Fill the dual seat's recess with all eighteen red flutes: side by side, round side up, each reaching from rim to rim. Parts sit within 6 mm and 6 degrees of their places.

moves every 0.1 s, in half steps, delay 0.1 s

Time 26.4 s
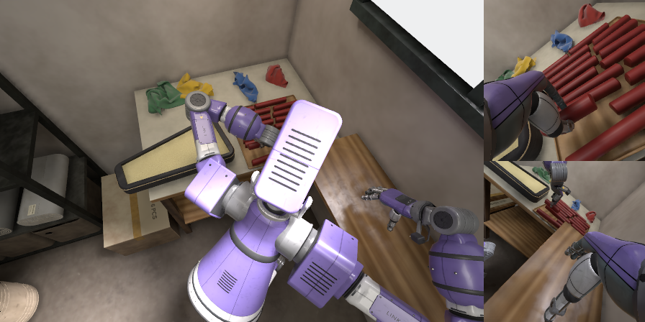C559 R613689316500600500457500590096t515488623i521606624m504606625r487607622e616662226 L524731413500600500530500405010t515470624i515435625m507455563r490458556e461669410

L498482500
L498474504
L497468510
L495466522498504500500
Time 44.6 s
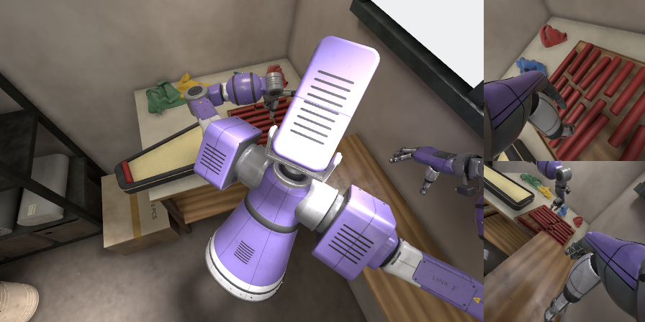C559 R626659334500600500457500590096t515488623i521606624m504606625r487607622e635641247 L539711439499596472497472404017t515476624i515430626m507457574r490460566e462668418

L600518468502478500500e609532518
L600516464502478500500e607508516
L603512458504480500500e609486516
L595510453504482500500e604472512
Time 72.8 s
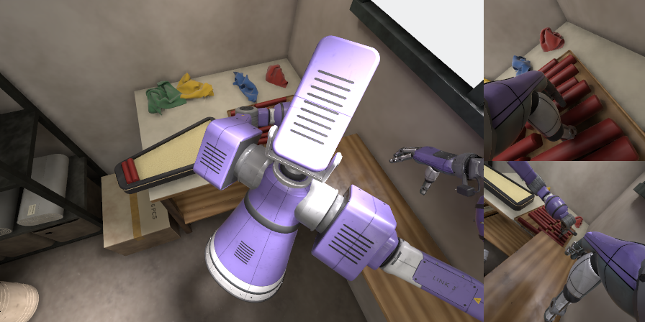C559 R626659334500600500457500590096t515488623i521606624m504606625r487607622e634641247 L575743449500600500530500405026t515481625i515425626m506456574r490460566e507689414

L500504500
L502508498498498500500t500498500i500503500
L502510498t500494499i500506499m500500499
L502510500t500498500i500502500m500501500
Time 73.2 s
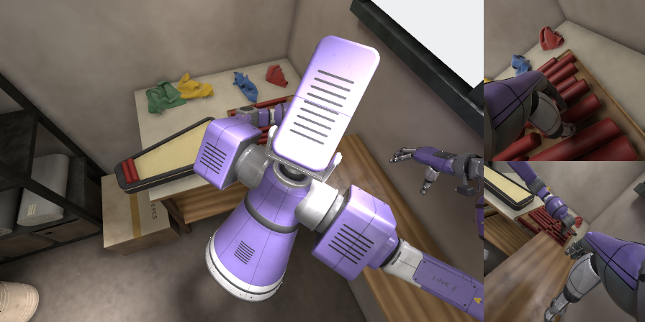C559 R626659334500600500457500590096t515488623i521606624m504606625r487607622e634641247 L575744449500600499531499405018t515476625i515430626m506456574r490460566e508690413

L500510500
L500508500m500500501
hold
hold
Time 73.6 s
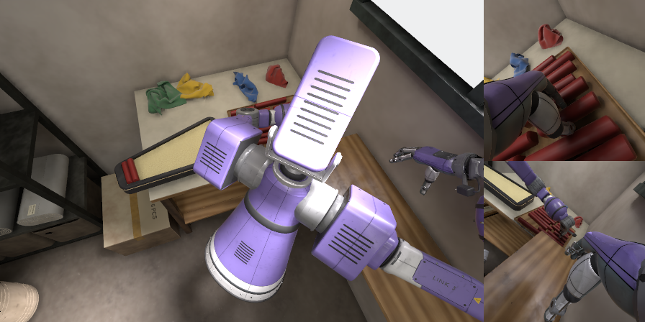C559 R626659334500600500457500590096t515488623i521606624m504606625r487607622e634641247 L575746449500600499531499405015t515474625i515431626m506457574r490460566e508690413

hold
Lt500494500i500506500
hold
Lt500494500i500507500
Lt500496499i500505499m500500499
Lt500492497i501509497m500500497r500499498
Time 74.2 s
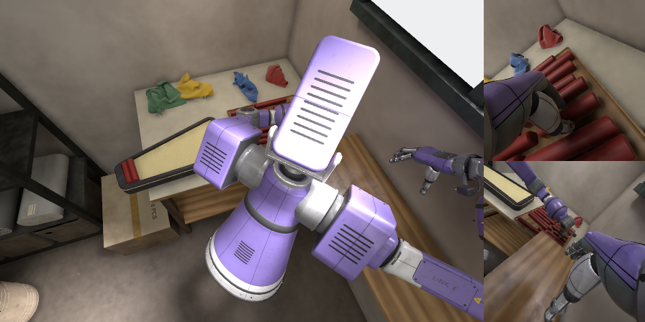C559 R626659334500600500457500590096t515488623i521606624m504606625r487607622e634641247 L576745449500600499531499405011t515472625i515435627m506457574r490460566e508690413

L500502500t501490497i502510497r500500497
Lt501488497i502511497m500500497r500500497
Lm500500497r500500497
Lm500500497r500500497
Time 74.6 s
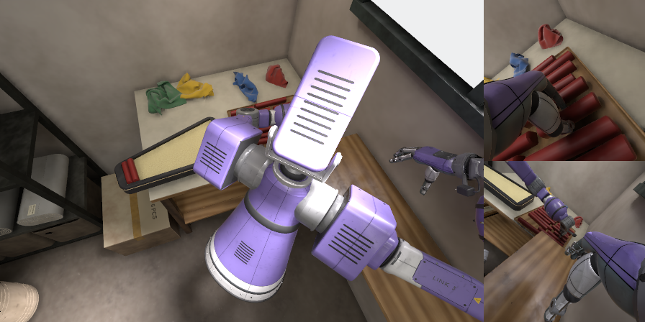C559 R626659334500600500457500590096t515488623i521606624m504606625r487607622e634641247 L575746449500600499531499405010t515471625i515436626m506456571r490460562e508690413

hold
Lm500500497r500500497
L502496500
L502486500
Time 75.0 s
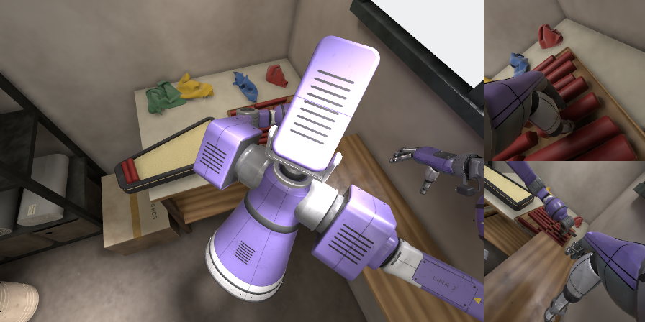C559 R626659334500600500457500590096t515488623i521606624m504606625r487607622e634641247 L576745449500600499531499405010t515471625i515436626m507456567r490460559e508690413

L502474500m500500497r500499498
L500466500
L500458500e497480512
L498450502m500499498r500499499
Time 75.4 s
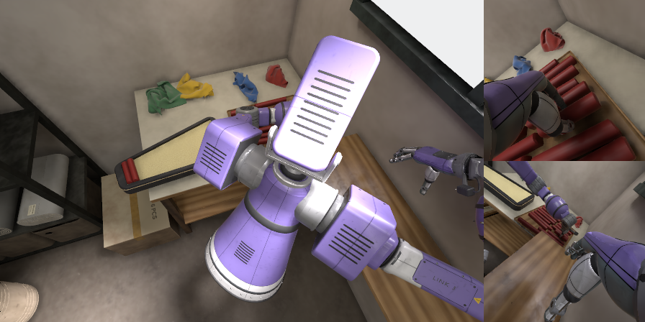C559 R626659334500600500457500590096t515488623i521606624m504606625r487607622e634641247 L576740448501600499531499405010t515471625i515436626m507456565r490459557e508689414

L498444502
L498444500
L494444502r500499499
L486448503
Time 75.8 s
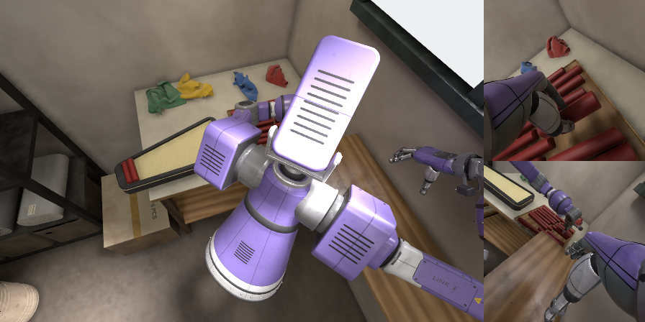C559 R626659334500600500457500590096t515488623i521606624m504606625r487607622e634640247 L575727449501600499531499405011t515471625i515436626m507455563r490458556e507684417

L469458508498504500500
L449472513496512500500e441482519
L427486520494518500500
L410494525492520500500
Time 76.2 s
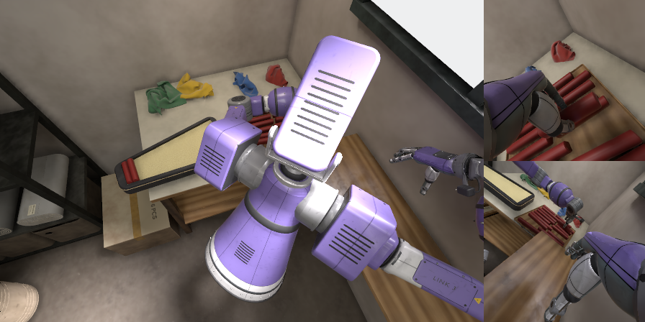C559 R627659334500600500457500590096t515488623i521606624m504606625r487607622e634641247 L568721451501600498525498403011t515471625i515436626m507455563r490457555e501681419

L400496524492522500500
L399498520492522498500
L395498514490524499500e379464485
L397500508490524499500
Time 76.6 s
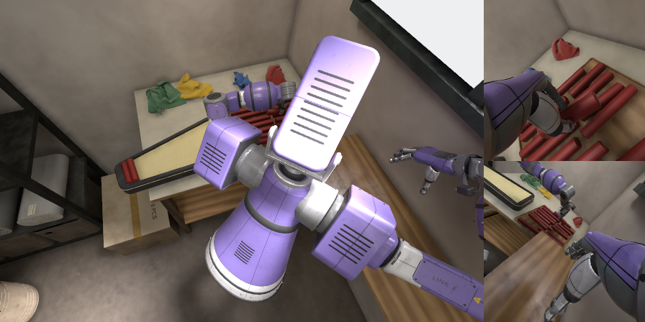C559 R626659334500600500457500590096t515488623i521606624m504606625r487607622e634641247 L544720455501600491507491401011t515471625i515436626m507455563r490457555e472676419

L394498502490524499500
L396498494490524499500
L394498488492524502500
L393502484492524502500
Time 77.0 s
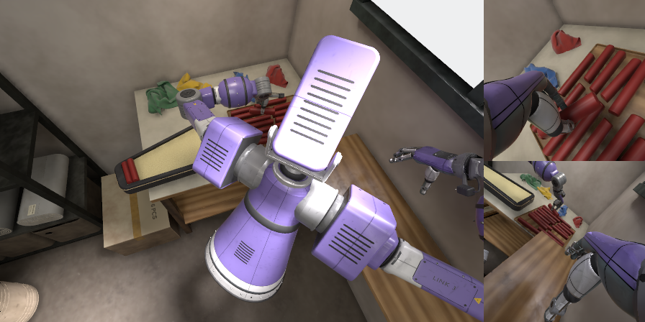C559 R626659334500600500457500590096t515488623i521606624m504606625r487607622e634640247 L522720454498599485490485402010t515471625i515436626m507455563r490457555e449664411

L395504480490524501500
L395504476490524501500
L397502472490524501500
L399502470492524502500
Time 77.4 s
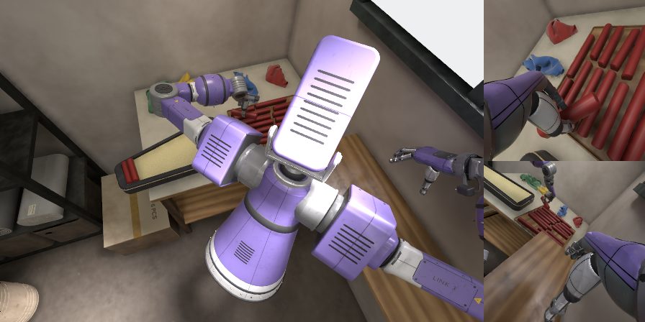C559 R626659334500600500457500590096t515488623i521606624m504606625r487607622e634640247 L503721450494598480475479405010t515471625i515436626m507455563r490457555e436652403

L404502467492522502500e463422442
L402504460492522504500
L404502459492522504500
L400500456492524504500
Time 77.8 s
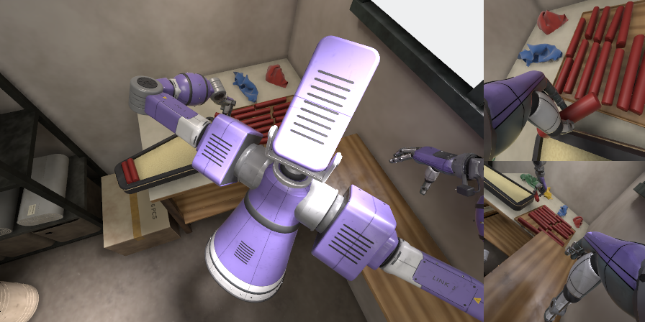C559 R626659334500600500457500590096t515488623i521606624m504606625r487607622e634641247 L480721441488596476459473413010t515471625i515436626m507455563r490457555e427631388

L398500454492524504500
L400498454494522504500e489456447
L402500452494520506500
L406500453494520506500
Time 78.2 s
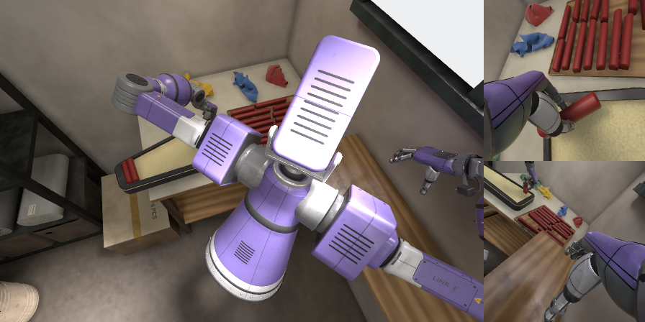C559 R626659334500600500457500590096t515488623i521606624m504606625r487607622e634641247 L462721433483595474448469421010t515471625i515436626m507455563r490457555e426622379

L407500447492522506500
L411498443494522504500
L413500441494520504500
L411500443494520506500
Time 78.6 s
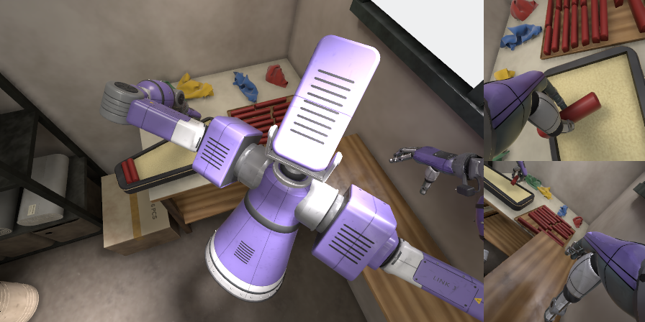C559 R626659334500600500457500590096t515488623i521606624m504606625r487607622e634640247 L442721421476593473438464430010t515471625i515436626m507455563r490457555e422618367

L411498445494520506500
L407498443496518506500
L409496443496518506500
L411496441496518506500
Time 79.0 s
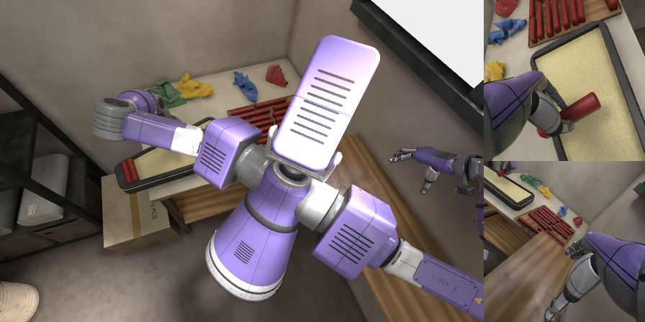C559 R626659334500600500457500590096t515488623i521606624m504606625r487607622e634640247 L421720408468591474430459442010t515471625i515436626m507455563r490457555e419620351

L417496439496516506500
L416496433496516506500
L419500435496516506500
L423506438496516506500
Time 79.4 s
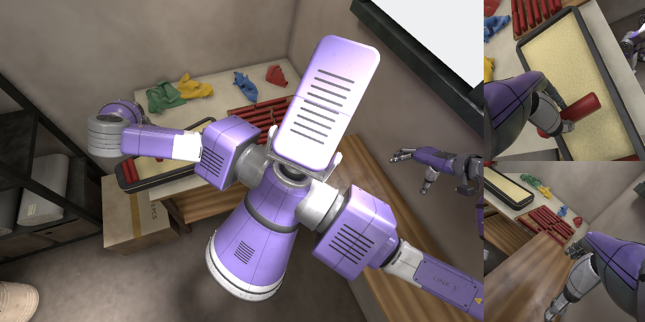C559 R626659334500600500457500590096t515488623i521606624m504606625r487607622e634640247 L405719396463590476425456450010t515471625i515436626m507455563r490457555e419622343

L435512448498514506500
L448518461498510504500
L469524476498506502500t502489497
L483526489
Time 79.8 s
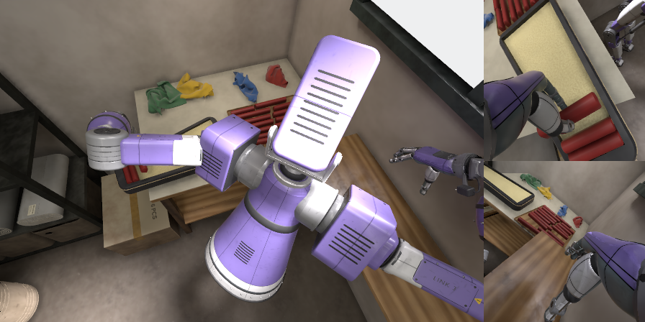C559 R626659334500600500457500590096t515488623i521606624m504606625r487607622e634640247 L392722387459588478422453458010t515471625i515436626m507455563r490457555e419626336

L492526496
L498522500
L502516500
hold
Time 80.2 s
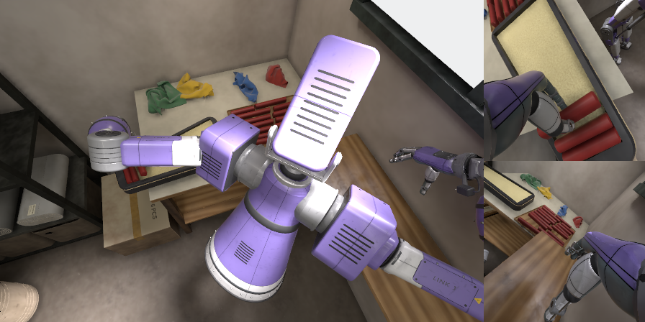C559 R626659334500600500457500590096t515488623i521606624m504606625r487607622e634640247 L391728385458588478422453459010t516471625i515435626m507455563r490457555e417630337

hold
hold
L498502500
L498506500
L498512500500502500500
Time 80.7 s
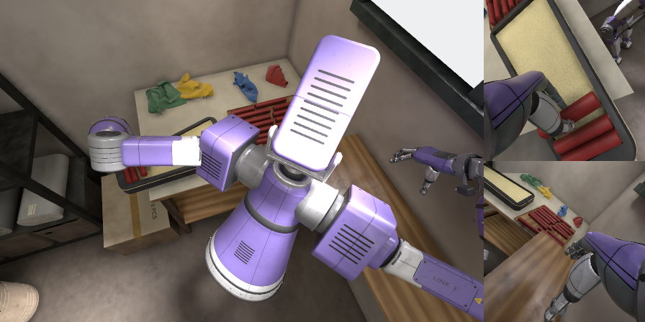C559 R626659334500600500457500590096t515488623i521606624m504606625r487607622e634640247 L391729385458588478422453459010t516471625i515435626m507455563r490457555e417631337

L498516500
L498516500502502498500
L498516498
L498512498
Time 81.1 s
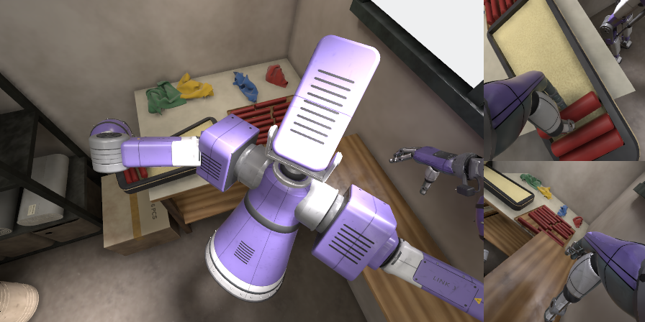C559 R626659334500600500457500590096t515488623i521606624m504606625r487607622e634640247 L391732385459589479421453459010t516471625i515435626m507455563r490457555e417632338

L500508500
hold
L500502500
hold
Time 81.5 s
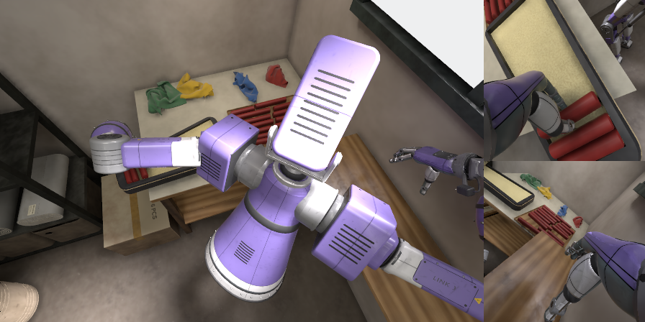C559 R626659334500600500457500590096t515488623i521606624m504606625r487607622e634640247 L390733385459589479421454459010t516471625i515435626m507455563r490457555e417634338

hold
L500498500t500492498i501508498
L500494500t500497499i500503499
L500492500t500501500i500499500
L500494500t500501500i500499500
Lt500502500i500498500
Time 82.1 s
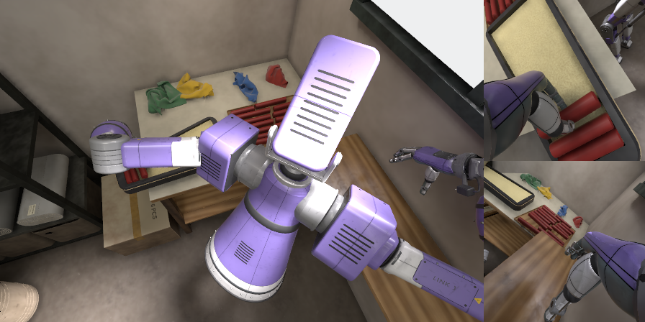C559 R626659334500600500457500590096t515488623i521606624m504606625r487607622e634640247 L390732385459589479421454459012t516472625i515434626m507455563r490457555e417633338

Lt500502500i500498500
Lt500505500i500495500m500500502r500501502
Lt500503500i500497500m500501506r500501505
Lr500502508
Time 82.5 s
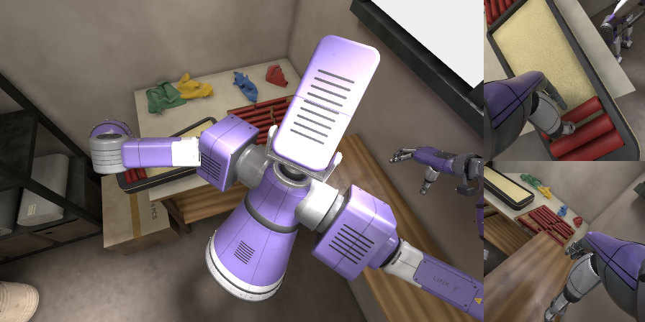C559 R626659334500600500457500590096t515488623i521606624m504606625r487607622e634640247 L390732385459589479421454459016t516475625i515431626m507455563r490457556e417633337

Lm500500506r500502506
L498498500m500500502r500501505
L496496498m500500502
L494494496m500500502r500500502
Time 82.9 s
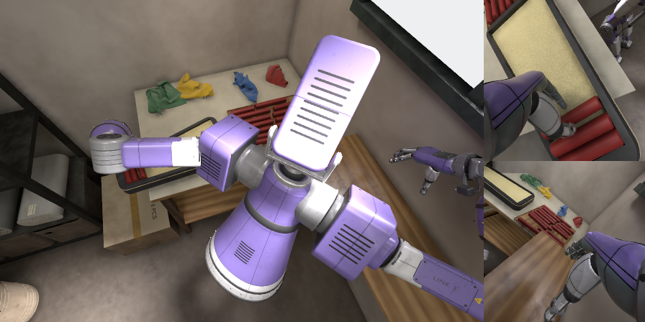C559 R626659334500600500457500590096t515488623i521606624m504606625r487607622e634640247 L390732385459589479421454459019t516476625i515429626m507456570r490460564e417633337

L492496496
L490500495m499500502r500500501
L488502495m499500502
L488500495
